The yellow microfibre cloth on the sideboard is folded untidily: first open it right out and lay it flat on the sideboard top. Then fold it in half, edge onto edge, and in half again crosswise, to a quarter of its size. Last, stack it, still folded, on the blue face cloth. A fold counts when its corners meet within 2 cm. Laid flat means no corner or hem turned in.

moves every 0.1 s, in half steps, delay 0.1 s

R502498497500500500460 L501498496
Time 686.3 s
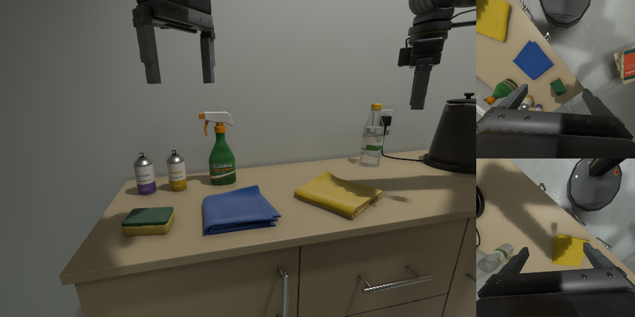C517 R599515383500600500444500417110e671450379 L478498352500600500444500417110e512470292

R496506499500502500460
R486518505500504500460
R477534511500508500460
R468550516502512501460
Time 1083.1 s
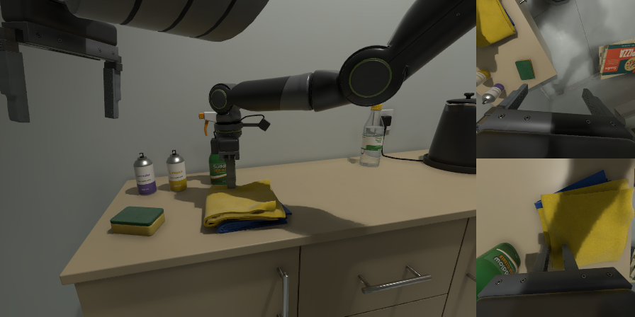C517 R494562392500600500500500400025e558497356 L443509332485599496462491408110e494482280

hold
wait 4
R504496498
hold
hold
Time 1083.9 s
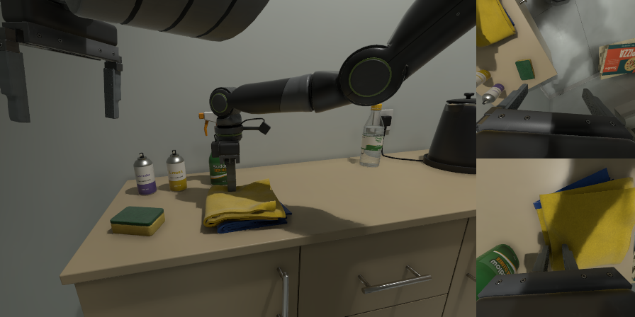C517 R494563392500600500500500400025e558497356 L443509332485599496462491408110e494482280

hold
R502498497497500500497
R504500498494500501500
R503500500496500499500
hold
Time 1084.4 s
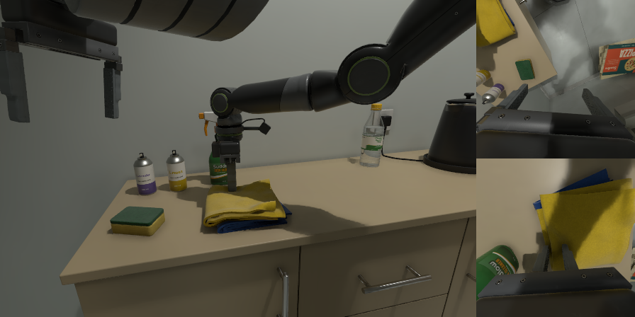C517 R494563392500600497500497400026e557496357 L443509332485599496462491408110e494482280

hold
hold
hold
hold
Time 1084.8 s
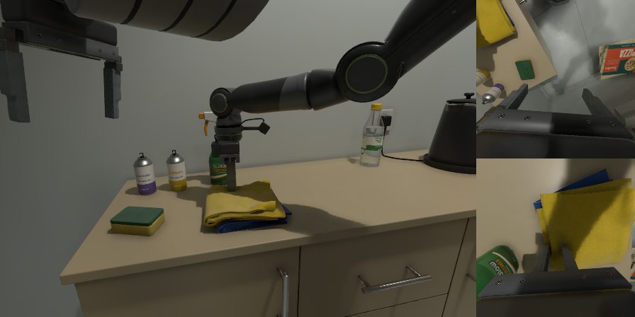C517 R494563392500600497500497400023e557495357 L443509332485599496462491408110e494482280

R502498497500500500497
hold
R502496497500500500497
hold
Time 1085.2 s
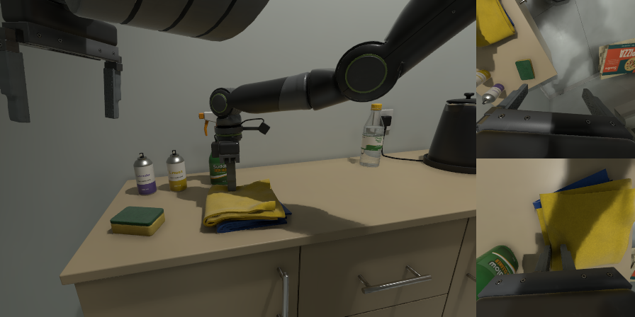C517 R494563392500600497500497400017e557495357 L443509332485599496462491408110e494482280

R502498497502500501497
hold
R504498498500500500497
hold
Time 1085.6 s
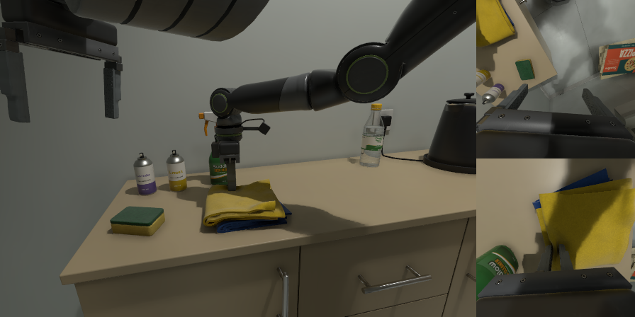C517 R494563392500600497500497400011e557496357 L443509332485599496462491408110e494482280

R502498497500500500497
hold
R502496497500500500497
hold
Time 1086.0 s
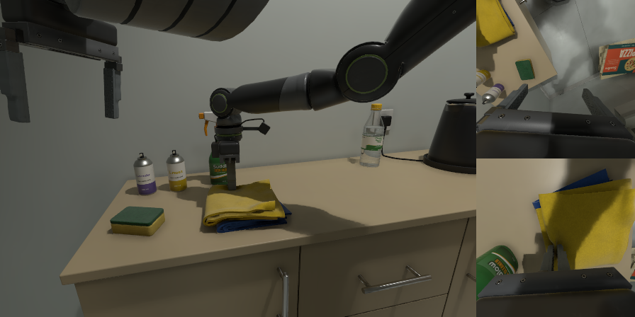C517 R494563392500600497500497400004e557496357 L443509332485599496462491408110e494482280

hold
R504494498502500501500
R502486497504500501500
R500480497506498499507
